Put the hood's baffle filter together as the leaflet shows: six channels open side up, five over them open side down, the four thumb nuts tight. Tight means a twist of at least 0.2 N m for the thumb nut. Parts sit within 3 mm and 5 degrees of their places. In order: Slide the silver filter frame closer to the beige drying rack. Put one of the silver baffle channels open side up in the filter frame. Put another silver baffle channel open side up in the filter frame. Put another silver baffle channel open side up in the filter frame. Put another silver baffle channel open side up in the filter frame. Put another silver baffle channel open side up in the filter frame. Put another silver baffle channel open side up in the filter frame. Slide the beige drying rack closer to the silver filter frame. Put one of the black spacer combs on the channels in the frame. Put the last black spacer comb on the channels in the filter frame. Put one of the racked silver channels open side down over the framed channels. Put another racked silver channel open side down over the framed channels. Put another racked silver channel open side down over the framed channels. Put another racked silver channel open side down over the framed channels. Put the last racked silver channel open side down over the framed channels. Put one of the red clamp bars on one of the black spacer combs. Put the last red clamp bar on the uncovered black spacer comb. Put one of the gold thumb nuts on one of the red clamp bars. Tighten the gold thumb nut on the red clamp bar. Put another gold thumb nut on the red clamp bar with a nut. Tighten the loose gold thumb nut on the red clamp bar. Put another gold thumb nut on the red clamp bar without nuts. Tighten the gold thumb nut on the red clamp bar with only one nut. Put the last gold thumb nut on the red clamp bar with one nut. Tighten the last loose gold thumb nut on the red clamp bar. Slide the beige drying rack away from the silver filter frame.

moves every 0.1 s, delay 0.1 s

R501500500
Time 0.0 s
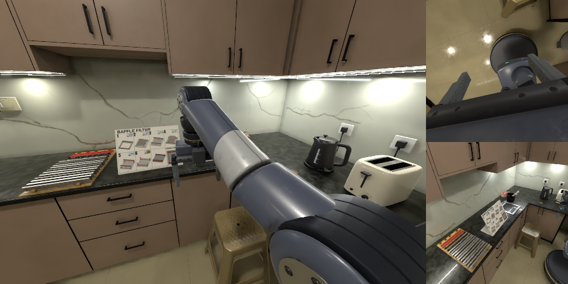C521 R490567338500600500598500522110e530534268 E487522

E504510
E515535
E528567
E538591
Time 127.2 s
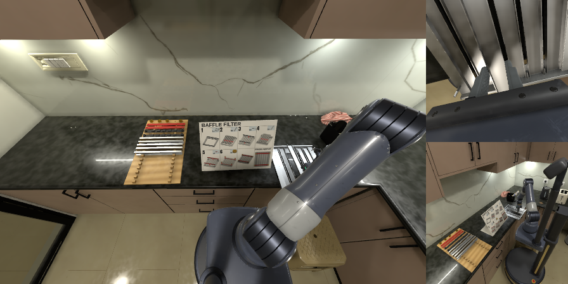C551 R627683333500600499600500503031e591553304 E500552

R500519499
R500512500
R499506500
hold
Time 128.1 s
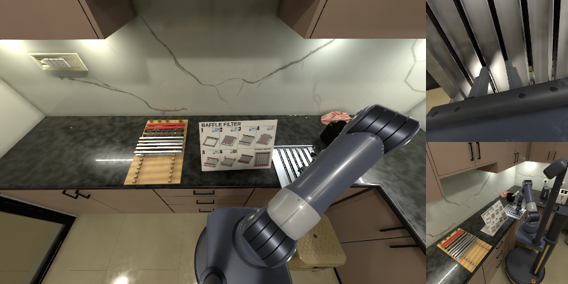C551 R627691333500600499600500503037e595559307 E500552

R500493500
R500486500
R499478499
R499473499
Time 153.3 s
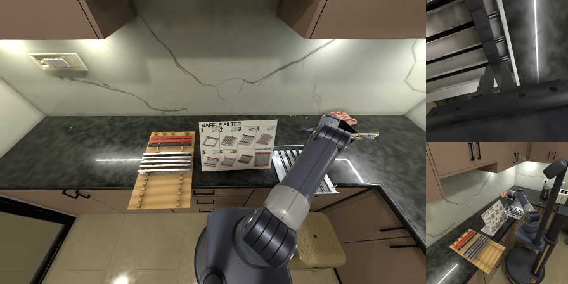C551 R651684385500600500497500600015e598592327 E500552

R500503499
R500502499500499498500
R500501499500498498500
R500500499500499499500
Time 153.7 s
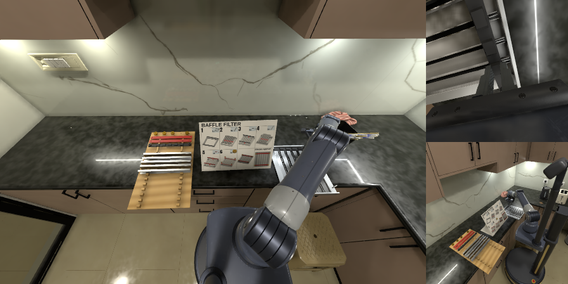C551 R651686385499600500497500600015e599594327 E500552

R500499500500501499500
R500499500500502499500
R499499500500502499500
hold
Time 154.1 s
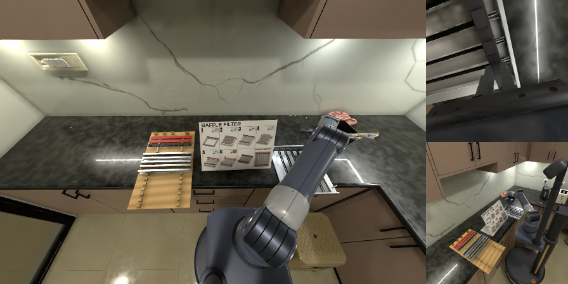C551 R651686385500600500498500600015e599594327 E500552

R499499499501499500500
R499501499
R499501499500500500500
hold
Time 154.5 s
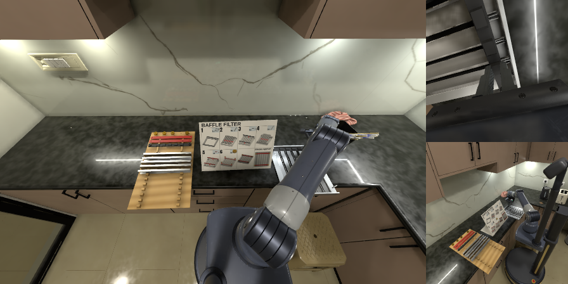C551 R651686385500600501497499600015e599593327 E500552

hold
hold
R500503499
R500506499
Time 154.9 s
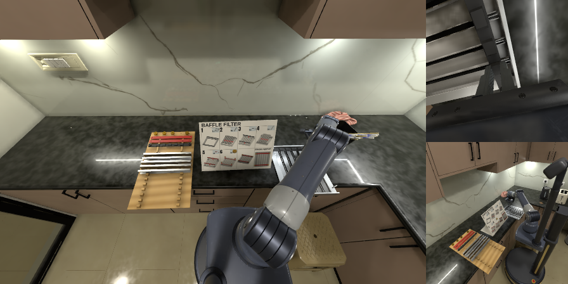C551 R651687385500600500497500600015e599594327 E500552

R499506499
R499504500500500500514
R499502500500500500508
hold
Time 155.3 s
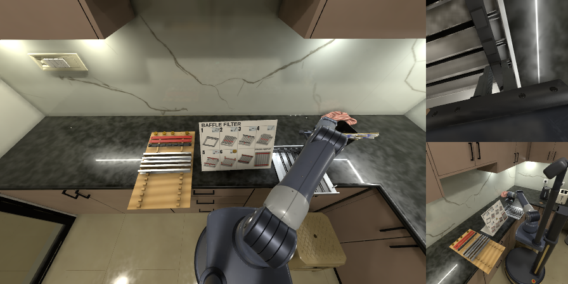C551 R650690385500600500497500600024e599596328 E500552

hold
R500498499
R500493499
R499485499
R499477498
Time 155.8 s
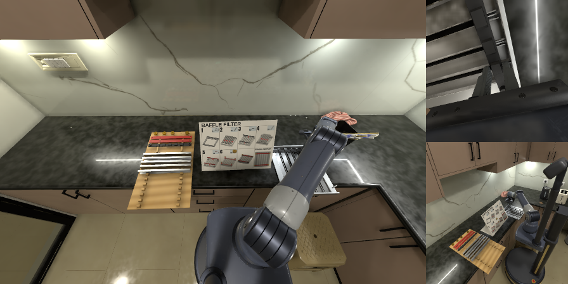C551 R651689385500600500497500600023e599596328 E500552

R499474498
R499479498
R499487499
R500493499
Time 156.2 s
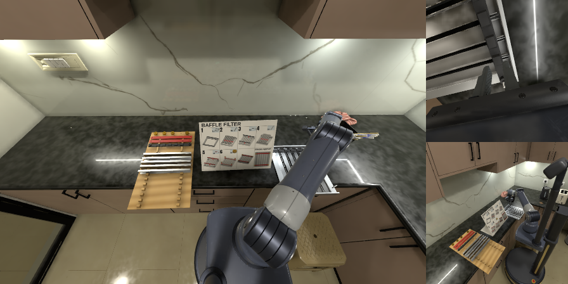C551 R650679385500600500497500600023e598589326 E500552

hold
hold
R499499499
R497498498500500500503
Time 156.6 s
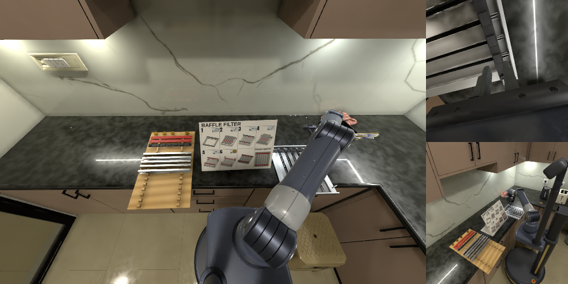C551 R651678385500600500497500600023e598588326 E500552

R490493494
R481487488
R470480480
R462476474
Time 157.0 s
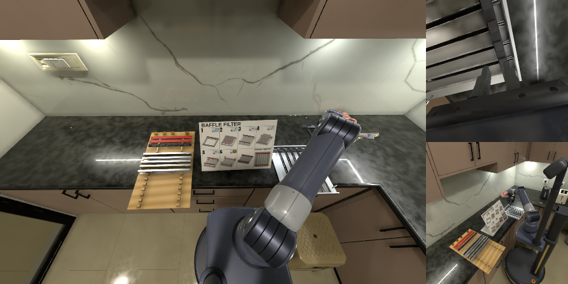C551 R645674381500600500498500600026e595581325 E500552

R457473472
R456474472
R456476473
R455478473
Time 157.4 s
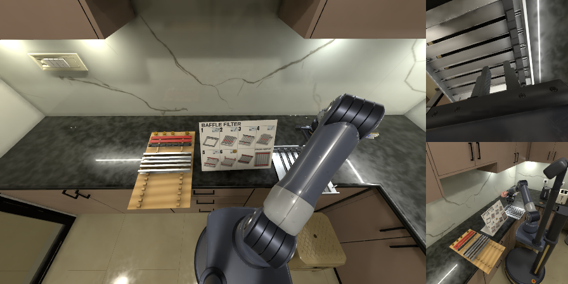C551 R627664370500600500497500600026e585558317 E500552

R454481473
R453484474
R453486477
R452487479
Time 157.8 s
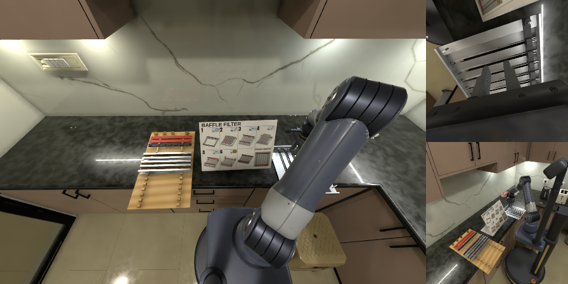C551 R606656358501600500497500600026e572542307 E500552

R450489481
R447491482
R445492485
R445493488
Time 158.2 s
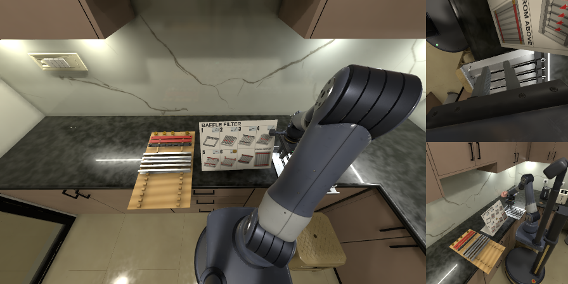C551 R584651350501600500498500600026e559533298 E500552

R446495491
R446496492
R445496493
R444496494
